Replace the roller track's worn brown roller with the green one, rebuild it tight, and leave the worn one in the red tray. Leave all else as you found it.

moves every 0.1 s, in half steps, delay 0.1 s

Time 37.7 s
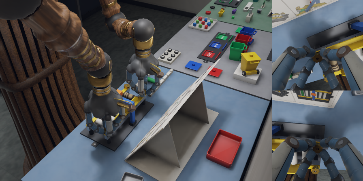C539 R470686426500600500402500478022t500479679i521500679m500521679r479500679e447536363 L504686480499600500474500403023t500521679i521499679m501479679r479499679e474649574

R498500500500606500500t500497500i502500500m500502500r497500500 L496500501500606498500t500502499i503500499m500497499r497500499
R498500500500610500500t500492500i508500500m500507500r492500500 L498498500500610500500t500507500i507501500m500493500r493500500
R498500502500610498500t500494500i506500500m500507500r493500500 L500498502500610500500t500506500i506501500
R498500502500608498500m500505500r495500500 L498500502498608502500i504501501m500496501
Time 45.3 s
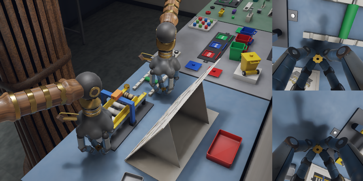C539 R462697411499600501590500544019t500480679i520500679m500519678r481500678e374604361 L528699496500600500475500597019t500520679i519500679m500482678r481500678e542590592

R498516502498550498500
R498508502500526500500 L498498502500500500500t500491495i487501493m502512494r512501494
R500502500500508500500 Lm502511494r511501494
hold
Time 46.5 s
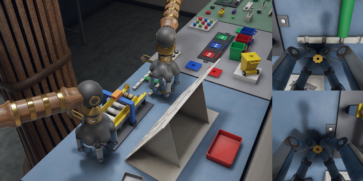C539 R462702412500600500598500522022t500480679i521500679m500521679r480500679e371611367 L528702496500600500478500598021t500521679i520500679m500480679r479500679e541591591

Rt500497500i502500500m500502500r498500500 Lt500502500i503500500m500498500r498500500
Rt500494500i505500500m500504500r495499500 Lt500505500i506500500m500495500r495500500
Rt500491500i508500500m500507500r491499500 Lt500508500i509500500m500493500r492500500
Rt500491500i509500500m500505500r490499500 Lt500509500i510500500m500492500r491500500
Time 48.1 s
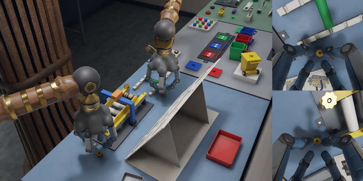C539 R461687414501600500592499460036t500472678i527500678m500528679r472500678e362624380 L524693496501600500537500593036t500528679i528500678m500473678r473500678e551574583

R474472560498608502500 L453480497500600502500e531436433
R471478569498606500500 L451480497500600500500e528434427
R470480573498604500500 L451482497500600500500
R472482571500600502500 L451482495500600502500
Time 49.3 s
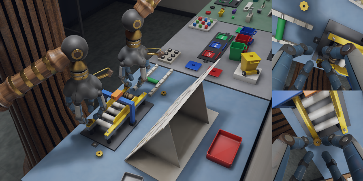C539 R451678438500600500480500402037t500471679i528500679m500528679r471500679e357641408 L491680492500600500531500405036t500528679i528500679m500472678r472500679e555534524

L465486497500574500500e480480446
L476490499500548500500e490492473
L488494502500524500500e496494488
L496498503e500498498
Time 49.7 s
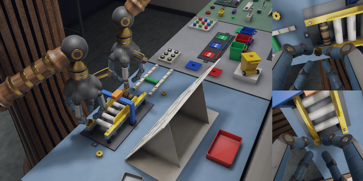C539 R451678438500600500480500402037t500471679i528500679m500528679r471500679e357641408 L486678491500600500491500400036t500528679i528500679m500472678r472500679e552532516

hold
hold
R498508502500520500500e505496489 L498504500500516500500e500504502
R498516502500540500500e505490475 L498510500500534500500e503512504
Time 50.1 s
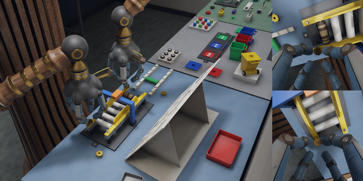C539 R451679438500600500478500403037t500471679i528500679m500528679r471500679e357641407 L486678491500600500489500401036t500528679i528500679m500472678r472500679e552532516

R498524500500560500500e497498494 L498516502500552500500e505520507
R500528500500576500500e487512534 L500520502500566500500e506526511
R498526502500572500500t500504500i495500500m500495500r505500500e487512536 L500522502500576500500e506528511
R499520504500556500500e495500505 L499524504500582500500e506532513
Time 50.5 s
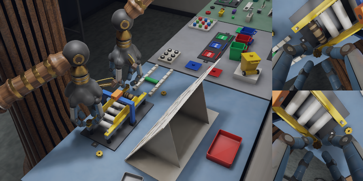C539 R452684437500600500434500425037t500471679i528500679m500528679r472500679e355641410 L486682491500600500447500415036t500528679i528500679m500472678r472500679e553538518

R498514502500536500500t500504500i495500500m500495500e500494486 L498522502500576500500t500495500i495500500m500504500r505500500e506530513
R500506500500516500500t500504500i495500500m500495500r505500500e503496490 L498516500500556500500e503522510
Rt500504500i495500500m500495500r505500500 L498508500500534500500t500495500i495500500m500504500r505500500e503510506
Rt500504501i495500500m500495500r505500500 Lt500495500i494500500m500505500r506500500
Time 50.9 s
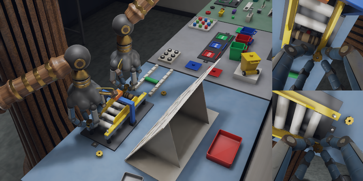C539 R452687438499600500419500442024t500478678i521500679m500522679r478500679e355640408 L486687491500600500412500453028t500523679i524500679m500475679r476500679e554543520

Rt500504501i494500500m500497500r505500500 Lt500495500i494500500r505500500
Rt500499500i498500499m500498499r502500499 Lt500495500i494500500m500505500r506500500
Rt500503497i492500495m500491495r508500495 Lt500499500i498500499m500501500r502500499
R498502502500478500500t500508495i485500491m500485492r514500492 L500502502500478500500t500496497i491500495m500507496r508500495
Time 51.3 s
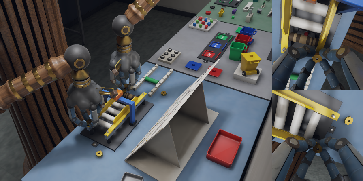C539 R452687438500600500419500442021t500479679i520500679m500520679r480499679e355640408 L486687491500600500411500454022t500519680i521500680m500478680r480500680e554543520

R498500502500436500500t500512493i481500489m500481489r518501489 L500502502500436500500t500491494i485500491m500514492r514500491
R498500502500404500500t500511494m500483490r518502490 L500502502500402500500t500488493i481500489m500518490r519500489
R498500502500392500500 L500500502500392498500m499517491r518501490e515584605
R498498502500390500500t500510495m501483491r517502491 L498500502500390498500i482498490
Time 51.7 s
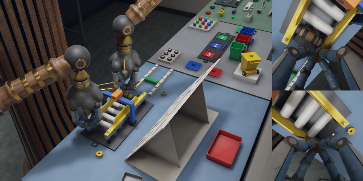C539 R452687438500600500469500405018t500481677i519500679m500519678r481499678e360632392 L486687491499600500457500410019t500518678i519501679m501480678r481499678e557556538

R498498502500390500500 L498500502500390498500m498516491
R498500502502390500500 L498500502500392500500r517502491
R498500500502392500500 L498500502500392500500e476588590
R498498500500392500500 L498498502500392498500
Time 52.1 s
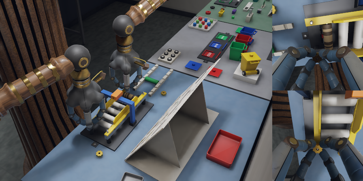C539 R452687438500600499551499414019t500481678i519503679m499519679r481499678e371617372 L486687491499600500539501408019t500518678i519501679m501480678r481496679e554575559

R496498503500392502500i482495490 L498500502500392498500t500489494i482497490r518507490
R496500503502392502500i482489490r517503491 L498500502500392498500i482496490m497515492r518512490e450594574
R496498503502392502500i484484491 L496500503502392498500
R496498503502392502500i486483492r516503491 L498500502502392500500
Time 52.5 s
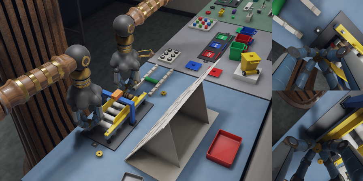C539 R452687437500600499598500480018t500480678i517508678m501518678r481499678e388599358 L486687491499600500594501467019t500519678i519500679m500481678r481497678e544596576

R496500503502392502500e590406463 L498500500500392500500e427590557
R494500503502392502500i485483491m498486492r516503491 L498500500500392498500
R494500503500392502500 L496500501502394498500e413586541
R494500501500392500500 L496500501502394498500
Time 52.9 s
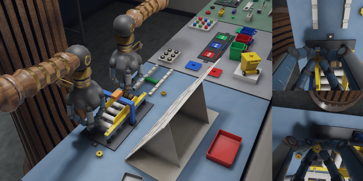C539 R452687438500600499580501559018t500479679i517506678m502517678r481500678e409578352 L486687492499600500588501548019t500519678i519500679m499481678r481500679e526615588

R494500501502392500500 L498500500502392498500
R494500499500392502500t500513493m497487493r516503491e597408513 L498500500502392500500m500515492e400576520
R496500499500392502500 L498500500500392500500
R496500499500392502500 L498500500500392498500e398562506
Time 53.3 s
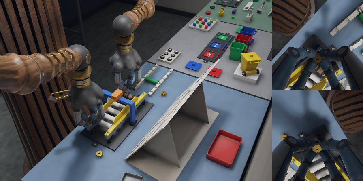C539 R452687438500600499520500598018t500479679i518506678m502517678r482500678e430559355 L486687492499600500533500594019t500519678i519500679m499481678r481500679e504631593

R496500499500392500500 L498500500502392498500
R498498498500396500500m495487493e581428543 L498500500502396500500e406548491
R497498496500402502500e546456528 L498500500502402500500
R499500496500404502500e513484508 L498500500502406498500
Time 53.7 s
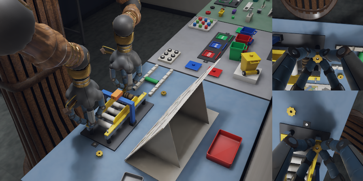C539 R451687438500600500442500581019t500479679i518506678m502517678r482500678e446546363 L486687492499600500454500589019t500519678i519500679m499481678r481500679e483642592

R500500498500406500500e500496498 L498498500502406498500
R500500498500406500500t500511494i486488492m496489494r513503493e497498496 L498498500500406500500t500490495i485498492m500512493r515504492
R500500498500406500500t500505497i494496497m498495497r506501497e497496496 L498500500500406500500t500496498i494499497m500505497r506502497
R502500500500408500500t500499500i501500500m500501500r499500500e498500498 L498500500500406500500t500501500i501500500m500499500r500500499
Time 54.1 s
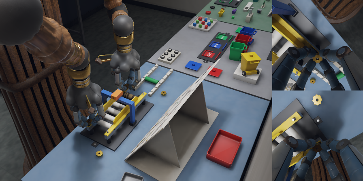C539 R451687438499600500402499521019t500479679i518506678m502517678r482500678e446545363 L486687491499600500406499535019t500519678i519500679m499480678r481500679e469646590

R502500500500454500500m500501500r499500500e478516485 L498498500500454500500t500501500i501500500m500499500r499500500
R500498500500536498500t500498500i502498500m500501499r498500499 L498498502500538500500t500502500i502500500m500499500r499501500
R500498500500592498500t500497500i502497500m499501499r498500500 L498498500500592498500t500502500i502500500m500498500r498501500e552486509
R498498500500608500500t500495500i505498500m499504499r495500500 L498498500500608498500t500504500i505500500m500496500r495500500
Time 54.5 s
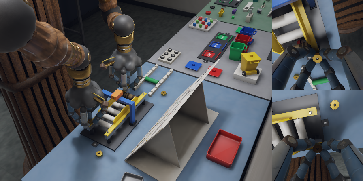C539 R451686438500600500401500514024t500477679i521507678m503520679r479501678e435554356 L486687492499600500404499528024t500521679i522500679m499478678r478501679e471646590

R498500500500610500500t500494500i508496500m498508500r493499500 L498498502500610500500t500507499i507500499m501493500r493499499e570476512
R498500502500610498500t500497500i506496500m498508500 L500498502500608500500t500506500i506500500
R498500502498608498500i504496501m498505501 L500500502498606500500t500503500i503500500m501497500r497499500e584464508
R498500502498606500500 L498500502498608502500m500499501
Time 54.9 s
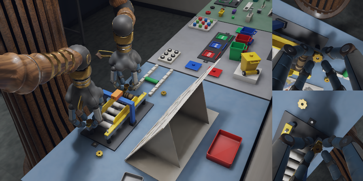C539 R451686437500600500445499584037t500472678i527503678m501528678r473500678e413573351 L486686491500600501457500590037t500528678i528500679m500472678r472500678e489639593

R498500502498608500500i501498500 L498500502500608502500e595452501
R498500502498608498500 L498498502500608500500
R498500502498606498500i500499500 L500498502498608500500e600438490
R498500502500608498500 L500500500498608502500
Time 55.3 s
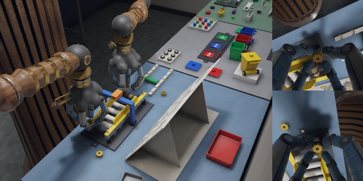C539 R451686437500600500526500597037t500472679i528500678m500529679r472500678e393593355 L486686492501600501539499592036t500528679i528500679m498472679r472500679e511627591

R498500502500608500500 L496500503500606502500m503498500
R500500500498608500500e422592562 L498500502500606502500e591422469
R500502502498608500500 L498500502498608502500
R498500502498608500500 L500498502498608502500
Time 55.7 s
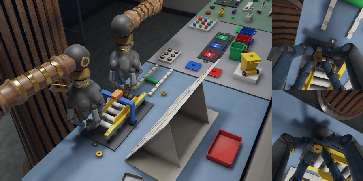C539 R451686437500600501593500536037t500472679i528500679m500528679r472500678e374613368 L486687491500600500597500523037t500528679i528500679m500472678r472500679e532609584

R498500502498606500500 L500498502498608502500e574412449
R498500502498606500500 L498500502500608500500
R498500502498608500500 L498500502500606500500
R498500502498608500500e461566598 L498498502500606502500e551410434
